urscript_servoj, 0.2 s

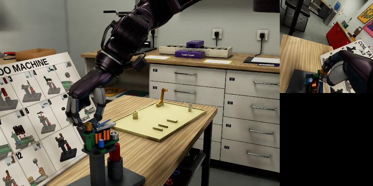R joints 61 15 -90 91 26 -67 70, 502 76 169, 0 0 -100, 95 30 0, 13, tips 13 26 104, 20 52 105, 5 51 104, -9 36 47, -19 36 42. Torso joints 890. Base. Camera 435 683 402, -6 -96 -27, -100 7 0
servoj([1.0582, 0.2564, -1.5758, 1.5969, 0.4585, -1.1758, 1.2244])
rq_move(215)
set_thumb([0.013, 0.026, 0.104])
set_index([0.020, 0.052, 0.105])
set_middle([0.005, 0.051, 0.104])
set_ring([-0.009, 0.036, 0.047])
set_little([-0.019, 0.036, 0.042])
set_torso([0.890])
set_base([0.000, 0.000, 0.0000])

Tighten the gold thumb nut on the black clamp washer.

servoj([1.0859, 0.2648, -1.6060, 1.6051, 0.4851, -1.1509, 1.2115])
rq_move(216)
set_thumb([0.013, 0.025, 0.104])
set_index([0.021, 0.053, 0.105])
set_middle([0.005, 0.052, 0.104])
set_torso([0.889])
set_base([0.000, 0.000, 0.0002])
